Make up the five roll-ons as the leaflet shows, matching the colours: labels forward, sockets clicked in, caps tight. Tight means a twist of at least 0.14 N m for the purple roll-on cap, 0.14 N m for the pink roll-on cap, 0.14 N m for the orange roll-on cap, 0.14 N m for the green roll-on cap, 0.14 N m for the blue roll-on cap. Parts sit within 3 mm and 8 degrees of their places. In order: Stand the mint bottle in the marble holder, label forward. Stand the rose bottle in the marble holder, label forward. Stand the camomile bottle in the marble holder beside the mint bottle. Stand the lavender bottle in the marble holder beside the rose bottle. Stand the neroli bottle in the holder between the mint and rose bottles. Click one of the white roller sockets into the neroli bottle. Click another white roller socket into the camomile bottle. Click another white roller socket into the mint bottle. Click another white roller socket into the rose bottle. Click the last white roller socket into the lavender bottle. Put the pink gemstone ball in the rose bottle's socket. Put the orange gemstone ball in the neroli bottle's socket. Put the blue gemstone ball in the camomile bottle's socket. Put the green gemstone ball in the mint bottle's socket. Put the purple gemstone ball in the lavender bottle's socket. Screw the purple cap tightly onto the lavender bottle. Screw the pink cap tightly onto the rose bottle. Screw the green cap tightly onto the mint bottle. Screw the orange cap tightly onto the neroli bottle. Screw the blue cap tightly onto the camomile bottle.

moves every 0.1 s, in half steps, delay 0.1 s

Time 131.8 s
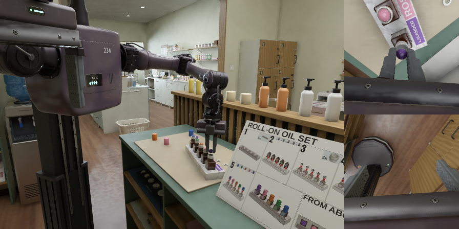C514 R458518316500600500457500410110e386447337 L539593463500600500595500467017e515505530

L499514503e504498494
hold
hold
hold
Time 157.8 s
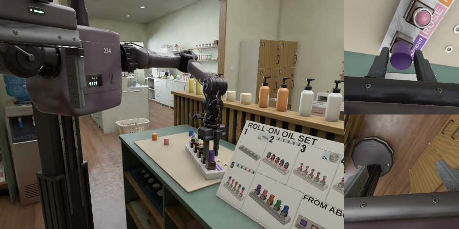C514 R458518316500600500457500410110e386447338 L539599463500600500578500562039e517501528

L498498501499408498500e500504500
L497498503500426500500
L499498503500452500483
L498500501500480500500
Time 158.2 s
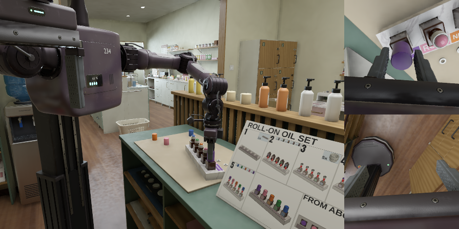C514 R458518316500600500457500410110e386447338 L539599464500600500526500596039e516503528

hold
L498498501
hold
hold
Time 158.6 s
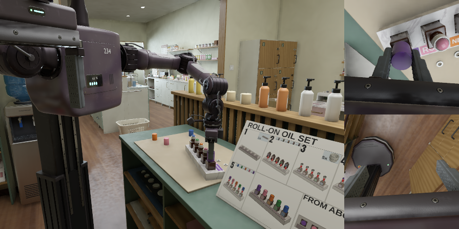C514 R458518316500600500457500410110e386447338 L539599463500600500522500598030e516503528

L499498503500514500500
L498498501500540500500
L498498501500566500490
L499498503499584498500
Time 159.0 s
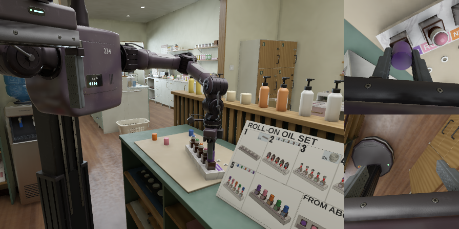C514 R458518316500600500457500410110e386447338 L539599463500600500536500593030e516503528

L499498503499594498500e504484494
L499498503500596500500
L499498503502596499500
L499500503502598499500
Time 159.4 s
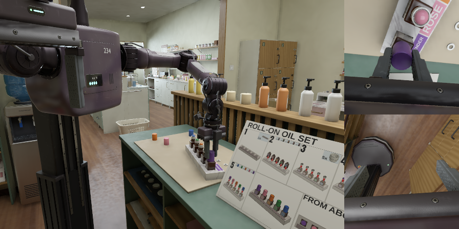C514 R458518316500600500457500410110e386447338 L539599463500600500591501541030e517501528

L499500503500598500500
L499498503500596500500e506488489
L499498503499596498500
L501498502499598498500
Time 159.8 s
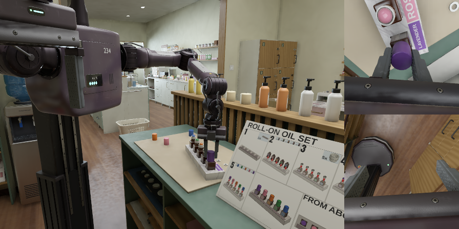C514 R458518316500600500457500410110e386447338 L539599463499600500597501477030e517499527

L501500502501598497500
L501500502501598497500e506486487
L501498502500590500500
L501498502500578500500
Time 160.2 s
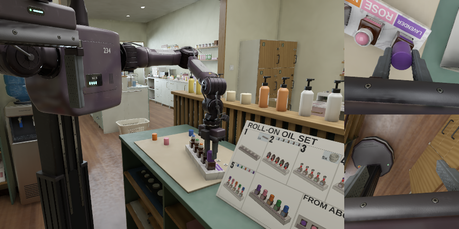C514 R458518316500600500457500410110e386447338 L539599463500600500548500412030e518497526

L501498502499562498500
L498500501499544498500
L499500503500526500500
L499498503500512500500
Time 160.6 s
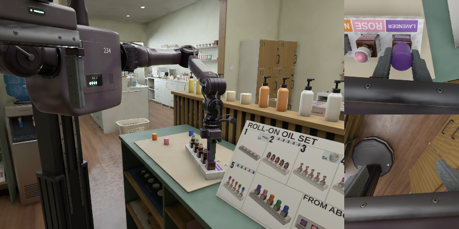C514 R458518316500600500457500410110e386447338 L539599463500600500511500401030e518495526

L498498501500506500500
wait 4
L497498503
hold
hold
